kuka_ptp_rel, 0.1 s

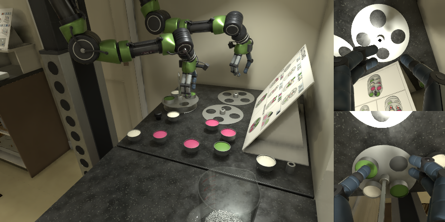R joints -33 8 85 34 -72 119, 450 87 959, 0 0 -100, -1 -100 0, 63, tips 0 -40 146, 12 39 147, -12 39 147. L joints 2 20 74 -33 -71 -123, 631 295 987, 0 0 -100, 58 81 0, 37, tips 0 27 145, 12 -27 146, -12 -27 146. Torso joints 822. Base. Camera 771 -762 1353, -41 78 -48, 90 43 -7

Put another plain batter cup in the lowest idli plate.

R: PTP_REL {A1 1.05, A2 -2.03, A3 2.06, A4 -0.96, A5 1.63, A6 2.32}
R: GRIP(64.7)
L: GRIP(36.8)
